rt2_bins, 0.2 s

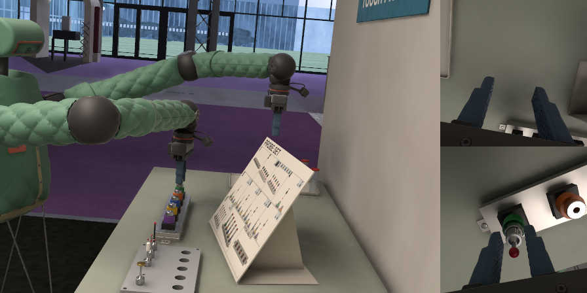R 621 167 927, 0 0 -100, 16 -99 0, 26. L 873 329 1092, 0 0 -100, 30 -95 0, 46. Base. Camera 1301 -1466 1375, -32 93 -19, 94 34 8

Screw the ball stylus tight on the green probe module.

0 128 128 128 130 128 128 255 128 128 128 128 128 128 149 128 128 128
